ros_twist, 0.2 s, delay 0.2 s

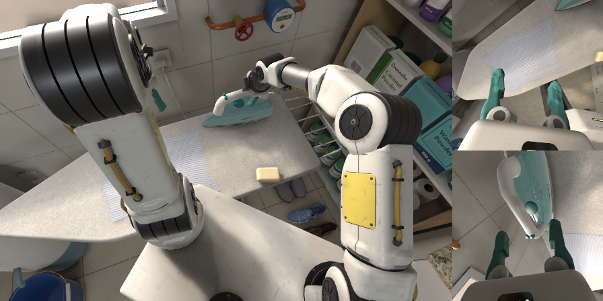R 531 190 1075, 30 35 -89, -72 -53 -45, 66. L 304 405 1161, 0 0 -100, 0 -100 0, 72. Camera 2 30 1682, 43 20 -88, 42 -91 0

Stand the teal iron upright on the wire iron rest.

right_twist: {linear: {x: 0.010, y: 0.008, z: -0.005}, angular: {x: 0.02, y: -0.06, z: 0.10}}
right_gripper: {position: 0.066}
left_twist: {linear: {x: 0.000, y: 0.000, z: 0.000}, angular: {x: 0.00, y: 0.00, z: 0.00}}
left_gripper: {position: 0.072}
